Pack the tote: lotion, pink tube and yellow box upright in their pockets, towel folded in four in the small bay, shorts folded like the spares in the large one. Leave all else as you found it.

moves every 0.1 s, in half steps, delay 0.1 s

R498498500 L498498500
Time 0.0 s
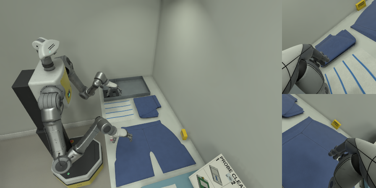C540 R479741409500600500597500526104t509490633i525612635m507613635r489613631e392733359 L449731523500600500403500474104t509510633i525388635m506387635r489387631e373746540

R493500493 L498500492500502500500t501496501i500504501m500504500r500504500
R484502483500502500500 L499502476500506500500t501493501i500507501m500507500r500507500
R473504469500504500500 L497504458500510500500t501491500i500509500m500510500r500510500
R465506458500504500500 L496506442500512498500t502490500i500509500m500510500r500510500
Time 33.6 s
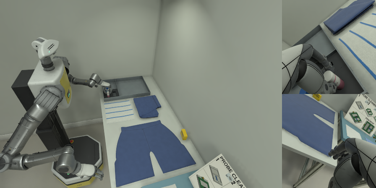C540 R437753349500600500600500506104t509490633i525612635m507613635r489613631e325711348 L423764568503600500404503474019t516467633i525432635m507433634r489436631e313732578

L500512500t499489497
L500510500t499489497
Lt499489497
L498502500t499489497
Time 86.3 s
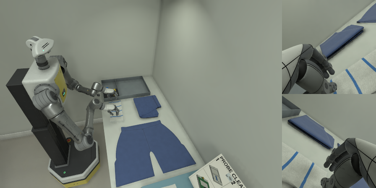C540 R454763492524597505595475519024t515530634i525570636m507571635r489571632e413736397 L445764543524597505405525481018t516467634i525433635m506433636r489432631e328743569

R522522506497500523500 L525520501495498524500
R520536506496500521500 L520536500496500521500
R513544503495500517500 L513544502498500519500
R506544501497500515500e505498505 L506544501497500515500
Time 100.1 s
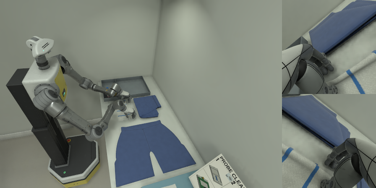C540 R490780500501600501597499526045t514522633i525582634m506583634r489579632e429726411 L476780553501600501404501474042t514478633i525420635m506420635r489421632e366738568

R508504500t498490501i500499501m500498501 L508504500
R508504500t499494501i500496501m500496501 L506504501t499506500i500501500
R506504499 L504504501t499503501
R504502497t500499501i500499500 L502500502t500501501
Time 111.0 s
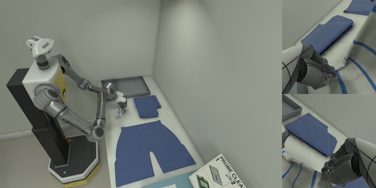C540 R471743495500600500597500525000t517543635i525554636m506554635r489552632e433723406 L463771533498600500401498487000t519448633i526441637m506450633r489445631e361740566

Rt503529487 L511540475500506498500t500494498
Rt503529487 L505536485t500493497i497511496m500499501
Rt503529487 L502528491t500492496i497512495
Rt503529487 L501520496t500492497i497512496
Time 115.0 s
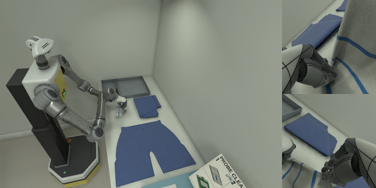C540 R471743495500600500597500525000t517543635i525554636m506554635r489552632e433723406 L466780529499600500401499490000t519448633i527441636m506448633r489440633e362741563

Rt503529487 L509504504t496526500i498476499m499478500
Rt503529487 L509504502t497517499i497479498m499482500r500493498
Rt503529487 L509504502t499508500i498484499m499487500
Rt503529487 L509502502t500501500i499489499m499490500
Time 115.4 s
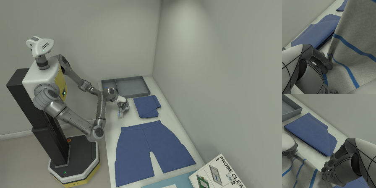C540 R471743495500600500597500525000t517543635i525554636m506554635r489552632e433723406 L469780529499600500401499490057t513486634i524411634m506415634r489414631e364741562

Rt503529487 L509502502t500497500i500496500m500494501
Rt503529487 L511502502i500500501m500497501
Rt503529487 L511502502i501503501m500499502
Rt503529487 L510502500i501504501m500500502
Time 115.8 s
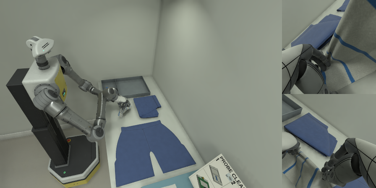C540 R471743495500600500597500525000t517543635i525554636m506554635r489552632e433723406 L471780530499600500401499490061t513485634i523406634m506409634r489414631e366740562

Rt503529487 L506502501i501504501m500501502
Rt503529487 Li501504500m501501501
Rt503529487 Li500503500m501500501
Rt503529487 Li500503500
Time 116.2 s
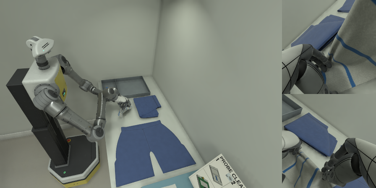C540 R471743495500600500597500525000t517543635i525554636m506554635r489552632e433723406 L473780530499600500401499490056t513484634i525411635m506412635r489414631e367740562

Rt503529487 Li500502501m500500501
Rt503529487 Li500502501
Rt503529487 Lm500501501
Rt503529487
Rt503529487
Rt503529487
Rt503529487 Lm500501501
Rt503529487 L496500501t500498500i500504499m500503500r500503500
Rt503529487 L496488501500500500500t501494501i500507500m500507500r500506500
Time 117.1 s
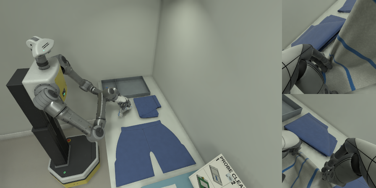C540 R471743495500600500597500525000t517543635i525554636m506554635r489552632e433723406 L473780530499600500401499490054t513484634i525415636m506413636r489414631e367740562

Rt503529487 L504480499501506496500t501491501i500510500m500509500r500509500
Rt503529487 L518480500502514489500t502490500i500510500m500510500r500510500e511488522
Rt503529487 L527486501501520484500t502490500i500506500m500510500r500511500
Rt503529487 L520494500499522484500t501496500i500506500m500506500r500505500
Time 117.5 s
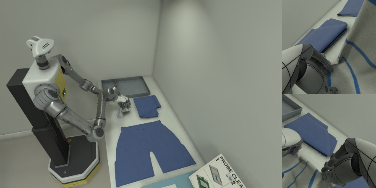C540 R471743495500600500597500525000t517543635i525554636m506554635r489552632e433723406 L475777530503600501400503495035t514475635i525425636m506423636r489423631e368739564

Rt503529487 L509500496499520486500t501496500i500505500m500506500r500505500
Rt503529487 L504506497500514488500t500499500i500501500m500501500
Rt503529487 L502512498498510492500t501491498i500505499m500504499
Rt503529487 L500514498t500498500i500501500m500501500
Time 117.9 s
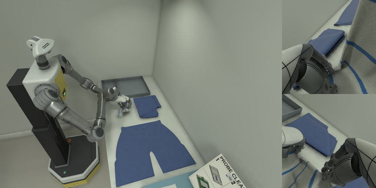C540 R471743495500600500597500525000t517543635i525554636m506554635r489552632e433723406 L479777530513599500401513508022t515469634i525431636m506431636r489431631e367737568

Rt503529487 L500512498t500497499i500503499m500502499
Rt503529487 L498510498t500502501i500499500m500499500
Rt503529487 L498508498
Rt503529487 Lm500499500
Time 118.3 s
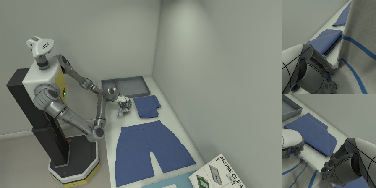C540 R471743495500600500597500525000t517543635i525554636m506554635r489552632e433723406 L479779529515599499402515511015t516465633i525434635m506433635r489432631e366738568

Rt503529487
Rt503529487 Lt499504501
Rt503529487
Rt503529487 Lt499504501
Rt503529487 Lt499505501
Rt503529487
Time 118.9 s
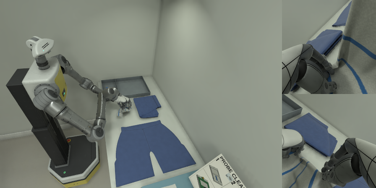C540 R471743495500600500597500525000t517543635i525554636m506554635r489552632e433723406 L479779529515599499402515511017t516465634i525433635m506432635r489432631e366738568

Rt503529487
Rt503529487 Lt499508501i500497500m500498500r500498500
Rt503529487 L502506498500508502500t498513501i500494500m500494500r500494500
Rt503529487 L503506495501514506500t497518501i500491500m500491500r500491500
Rt503529487 L505506497502512508500t496521500i500490500m500490500r500490500
Rt503529487 L508508498500510508500t496524500i500489500m500490500r500490500
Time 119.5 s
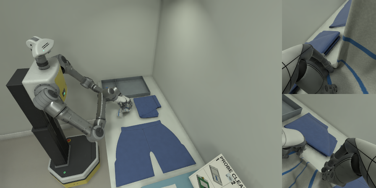C540 R471743495500600500597500525000t517543635i525554636m506554635r489552632e433723406 L480779529511599499402511518036t514475634i525423635m506423635r489422631e370735571

Rt503529487 L508508498499508506500t496525499i500489500m500490500r500489500
Rt503529487 L508506498501508504500t496525498i500489500m500489500r500489500
Rt503529487 L505508497501506504500t497523497i500489500m500489500r500489500
Rt503529487 L505508497500506502500t498516497i500492500m500492500r500492500
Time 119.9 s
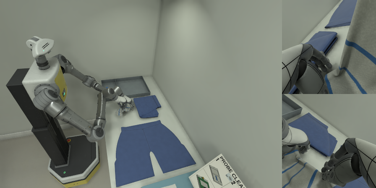C540 R471743495500600500597500525000t517543635i525554636m506554635r489552632e433723406 L483780528507600499403507523078t510503632i525409635m507409635r489408632e375732572

Rt503529487 L507504494500508502500t499508499
Rt503529487 L507502494500508502500t500500501
Rt503529487 L509500496500506500500t500497501
Rt503529487 L507500494500506500500t501491501
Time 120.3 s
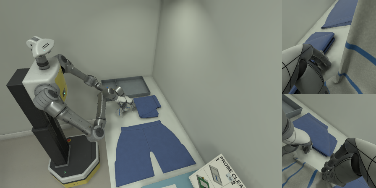C540 R471743495500600500597500525000t517543635i525554636m506554635r489552632e433723406 L484780527505600499404505528089t509510631i525405635m507405635r489404631e378730572

Rt503529487 L503500495500508500500t502489501
Rt503529487 L501500496500508498500t502487501
Rt503529487 L500502498
Rt503529487 Lt501494500
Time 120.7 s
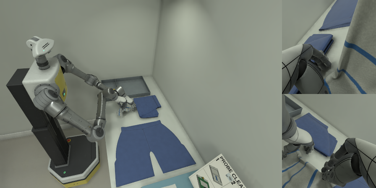C540 R471743495500600500597500525000t517543635i525554636m506554635r489552632e433723406 L485780526504600499406505533077t511498632i525405635m507405635r489404631e380728573

Rt503529487 Lt501496500
Rt503529487
Rt503529487 Lt500497500
Rt503529487
Rt503529487 Lt500497501
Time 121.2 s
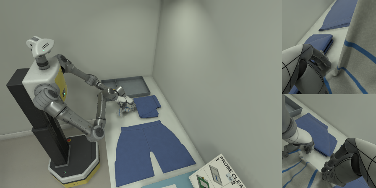C540 R471743495500600500597500525000t517543635i525554636m506554635r489552632e433723406 L485780526504600499406505533073t511494633i525405635m507405635r489404631e380728573

Rt503529487
Rt503529487 Lt500497500
R492500500500502500500t503529487e502496500 Lt501497500
R484500501502506498500t503529487 L496506499497500495500
R476506501501508496500t503529487 L495506503496498493500t500497501
R467514499501510494500t503529487 L492506512499496494500
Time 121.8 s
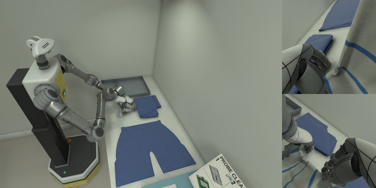C540 R470743496501600501597499524000t517543635i525554636m506554635r489552632e433723406 L486780526505600498406506533071t512492633i525405635m507405635r489404631e380728573

R463520497500510492500t503529487 L493508518499496496500
R463524499501510494500t503529487 L492508520500494498500t500500501
R463522499501510494500t503529487 L492508520500494498500t500502500
R463522499501510494500t503529487 L491508518500494498500t499505500
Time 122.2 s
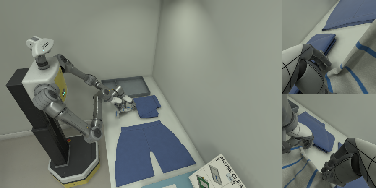C540 R462748495507600502599493515000t517543635i525554636m506554635r489552632e426729407 L485779529507600498405507529066t512487634i525405635m507405635r489404631e377729574

R482524500500510492500t503529487 L490508522500494498500t499506500
R512530500500508488500t503529487e495504497 L491508526500490498500t499507500
R533534499502508487500t503529487e505498493 L492508530500488498500t499508500
R539536500502506487500t503529487 L490510531500488498500
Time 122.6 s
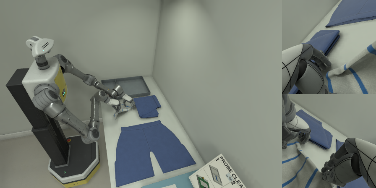C540 R460753495513599501599487509000t517543635i525554636m506554635r489552632e423731407 L484779533508600499403508525068t512489634i525405635m507405635r489404631e375730575

R539536500501506485500t503529487 L488510533500488498500t499506500
R537536501501506485500t503529487 L488508533500488498500t499506500
R537536503501506485500t503529487 L490508533500488498500
R538534505501506485500t503529487 L490508531500488498500
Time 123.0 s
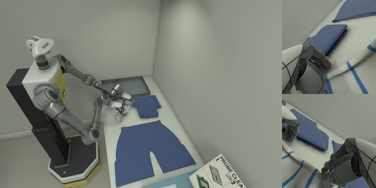C540 R470762495524597501597476504000t517543635i525554636m506554635r489552632e423731407 L482779540508600499401508515073t511494634i525405635m507405635r489404631e371732576

R540532504502506487500t503529487 L492508528500488498500
R541528502502504491500t503529487e509492504 L493508524502490498500
R541526502501500494500t503529487 L494506520502490498500
R541526502501500494500t503529487 L493506516500490498500t500500501
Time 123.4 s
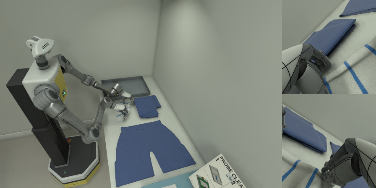C540 R479768496531595500595469501000t517543635i525554636m506554635r489552632e424730409 L481779546508600500401508507075t511496633i525405635m507405635r489404631e369732576

R531524502502500500500t503529487 L493506514500492498500
R512522500500500510500t503529487 L492506512t500499501
R498522500500498518500t503529487 L494508511500496498500t500499500
R496520501501500522500t503529487 L494508511500496498500t500499500
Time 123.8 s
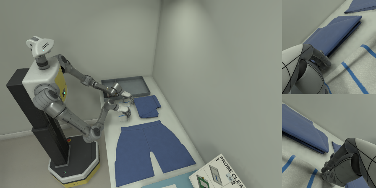C540 R484774496529596500596471501000t517543635i525554636m506554635r489552632e425730410 L481779548508600500400508502075t511496634i525405635m507405635r489404631e368733576

R496520499501500522500t503529487 L494508511502496498500t500499500
R496520499501500522500t503529487e509494504 L494508511502496498500t500499500
R498516498499500516500t503529487
Rt503529487 Lt500499500
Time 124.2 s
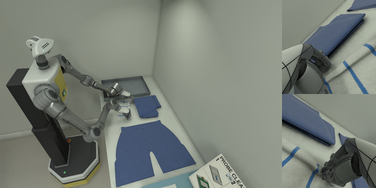C540 R483779496513599501599487501000t517543635i525554636m506554635r489552632e425730410 L480779550507600500400508499074t511494634i525405635m507405635r489404631e367733576

R498502498500500502500t503529487 L496508503
Rt503529487
Rt503529487
R500504500499500504500t503529487
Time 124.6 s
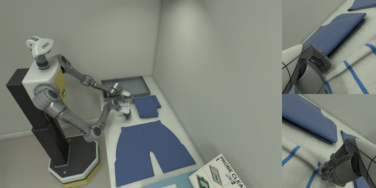C540 R483779496510600501600490501000t517543635i525554636m506554635r489552632e426729411 L480779550507600501400507499073t511494634i525405635m507405635r489404631e367733576

R502508500500500510500t503529487 Lt500499500
R502508500500500510500t503529487
Rt503529487
Rt503529487
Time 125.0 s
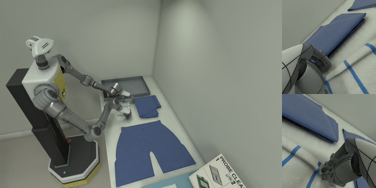C540 R483780496504600501600496501000t517543635i525554636m506553635r489552632e427729411 L480779550508600501400508499073t511494634i525405635m507405635r489404631e367733576

Rt503529486
Rt503529486
Rt502524489i497487494m500496497r500503500
Rt500505496i499503499m500509500r500512501
R502506500500500502500t497485500i500519501m500523502r500523502
R506506501t496478501i500521501m500519501r500523501
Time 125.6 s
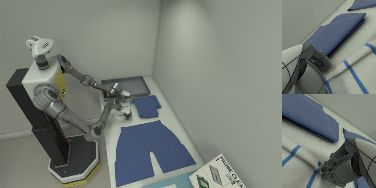C540 R483780496504600501600496501000t517544634i526555636m506555634r489556632e427729411 L480779550507600501400507499073t511494634i525405635m507405635r489404631e367733576

R510504498t496476501i499520499m500518500r500513499
R508506498t497480500i498519498m500513499r500507498
R509506496t497483500i498511499m500508501
R509506496t498487500i500502501m500503501 Lt500499500
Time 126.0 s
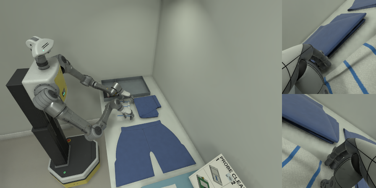C540 R485780497503600501600497501039t514525633i524579634m506579634r489578632e428728412 L480779550507600501400507499073t511494634i525405635m507405635r489404631e367733576

R509506496t500499501i501500501m500501501r500499500
R509508496t501515499i501495500m500498499r500499500
R507508496t503527496i500490498m500495498
Rt500502500i500497500m500497500r500502500
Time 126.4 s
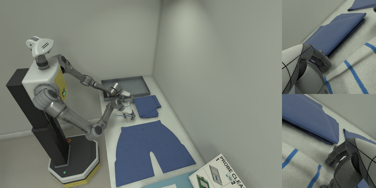C540 R487780497502600501600498501049t513518634i525583635m506583635r489579631e428727412 L480779550508600501400508499073t511494634i525405635m507405635r489404631e367733576

R502506498t499498501i500499501r500499500
Rt499502500i500496500m500497500r500496500
Rt500507499i500493499m500496499r500495500
Rt500504500i500496499r500496500
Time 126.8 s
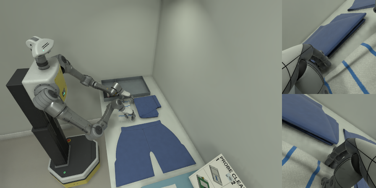C540 R488780496503600501600497501031t516531632i525576635m506579635r489578631e429727412 L480779550507600501400507499073t511494634i525405635m507405635r489404631e367733576

Rt499498501m500499500r500496500
Rt499495502i500501501
Ri500502501m500500501r500498500
Rt499495502r500499500
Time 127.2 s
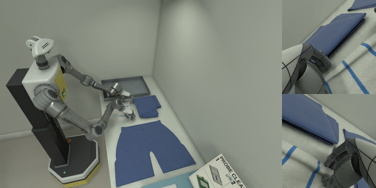C540 R488780496503600501600497501024t516535632i525573635m506576634r489572631e428727412 L480779550508600501400508499073t511494634i525405635m507405635r489404631e367733576

Rr500499500
R502506498t498490502i500504501m500503501r500504501
R504506497t497482502i500511501m500510501r500513501
R505506497t496478501i500515500m500514500
R505506497t496479501r500515499
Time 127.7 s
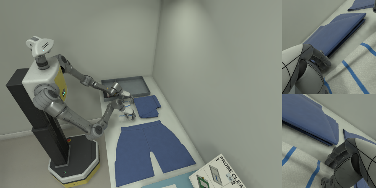C540 R489780496503600501600497501044t514525633i525585636m506585636r489582632e429727413 L480779550508600501400508499073t511494634i525405635m507405635r489404631e367733576

R504508497t497481500i500506499r500509499 Lt500499501
R502508498t498485500i500502500
R500508498t498488500
hold
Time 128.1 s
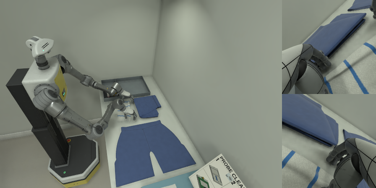C540 R490780496502600501600498501065t512509634i525591635m506590635r489591631e429726413 L480779550508600501400508499073t511494634i525405635m507405635r489404631e367733576

hold
Rt500497500 Lt500499500
Rt500499500
Rt500501500
R500504498
R500492498t500502500 L496498503
R499478496t500503500e509492494 L496484501
R498460492t501504500 L498468498e500492512
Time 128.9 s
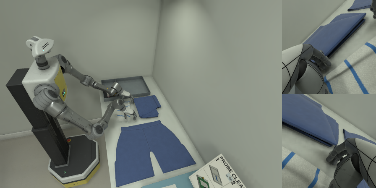C540 R490779496502600501600498501068t511506634i525591636m506590635r489591631e430726413 L480779551507600501400507499072t511493634i525405635m507405635r489404631e367733576

R495448487500498498500 L496454491e505490513
R492456481502492500500t500502500 L492454479498496498500t500501499e506496501
R494472479502484502500 L491460465498492498500
R496482478505476503500 L487472448496488499500
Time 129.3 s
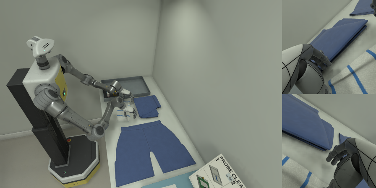C540 R490771494503600501600497503065t512510634i525591636m506590635r489591631e432724408 L479771549509600500400509497072t511493634i525405635m507405635r489404631e367732578

R496486478507470503500 L485484436494484499500
R494488473507468503500 L482490430492482500500
R492488469507470503500 L480492431494482501500
R491490467507470503500 L479490429494484501500
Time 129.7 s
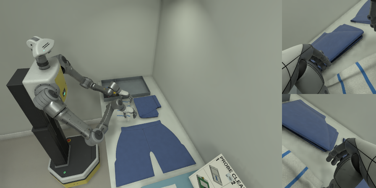C540 R489768490501600505597498524064t512510634i525591636m506590635r489591631e433721397 L476767536510599496401509486073t511494633i525405635m507405635r489404631e366737568

R491492467507470505500 L479490427494484499500
R494492469507470505500e508464441 L481492428494482499500e504518442
R494490469507468503500 L482494430494482499500e512508459
R494490469507468503500 L482494430494484499500e520498480
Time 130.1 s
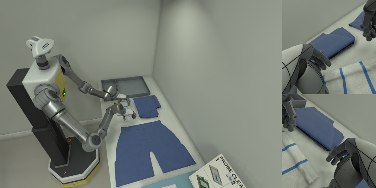C540 R487766483497599510589498545064t512510634i525591636m506590635r489591631e433715384 L472765521511599493404508473073t511494633i525405635m507405635r489404631e366742555

R492492469507470505500 L482492430494484499500e529490490
R492492469507470505500 L482488430492484502500e537488490
R494492469507470503500 L482490432492484502500e539486490
R494490473507474503500 L484492440494486499500e534488487
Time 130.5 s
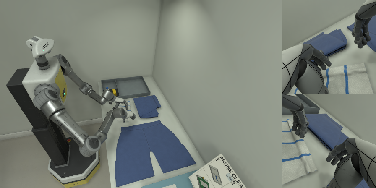C540 R485764477492599513577498564064t512510634i525591636m506590635r489591631e434706372 L469764506512599489408507461073t511494633i525405635m507405635r489404631e371741552

R495488476505478503500 L483494448496488499500e519496474
R494492481503480504500 L485496458496490501500e509504465
R495492485502484502500 L486496464496492501500
R493494487502488502500 L490496473496494501500
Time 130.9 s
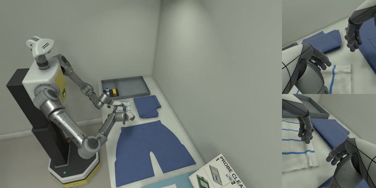C540 R484763471488598515564496577064t512510634i525591636m506590635r489591631e436697366 L466763494514598487413506451073t511494633i525405635m507405635r489404631e375741547

R494494491502490502500 L492496481496496501500
L494498491498498500500
hold
hold
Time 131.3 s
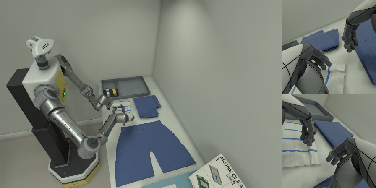C540 R484762469487598515559495581064t512510634i525591636m506590635r489591631e437693364 L464762489514598485415504448073t511494633i525405635m507405635r489404631e375742542

hold
L498498500
hold
R496498503
hold
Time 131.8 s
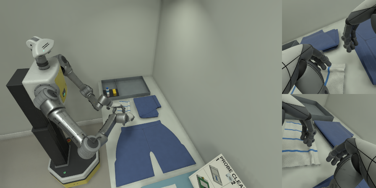C540 R484762469486598515559496581064t512510634i525591636m506590635r489591631e437693364 L464762489514598485414504448073t511494633i525405635m507405635r489404631e375741542

R496498503
R496498503
hold
hold
B500496506
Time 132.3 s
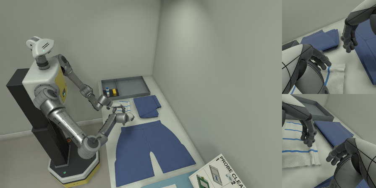C540 R483762470486598515559496581064t512510634i525591636m506590635r489591631e437693364 L464762489514598485414504448073t511494633i525405635m507405635r489404631e375741542

B501489516
B501482527
B502474538
B503467548
